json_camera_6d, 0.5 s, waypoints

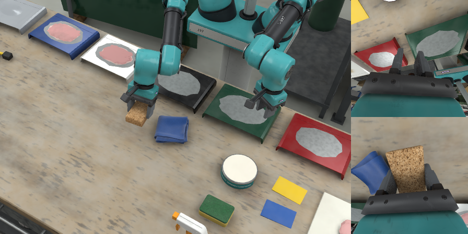R -123 -24 1581, -15 82 55, -92 -32 22, 62. L 293 -24 1468, -5 65 76, -51 -67 55, 30. Camera 2131, 4 -66 -75
{"right": {"position": [-0.123, -0.024, 1.581], "rotation": [-0.358, 0.470, -0.807, -0.922, -0.317, 0.225], "gripper": 0.062}, "left": {"position": [0.293, -0.024, 1.468], "rotation": [-0.859, 0.359, -0.364, -0.509, -0.666, 0.545], "gripper": 0.030}}

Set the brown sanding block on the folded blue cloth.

{"right": {"position": [-0.019, 0.005, 1.566], "rotation": [-0.133, 0.524, -0.841, -0.988, -0.136, 0.071], "gripper": 0.058}, "left": {"position": [0.293, -0.024, 1.468], "rotation": [-0.859, 0.359, -0.365, -0.509, -0.666, 0.545], "gripper": 0.030}}
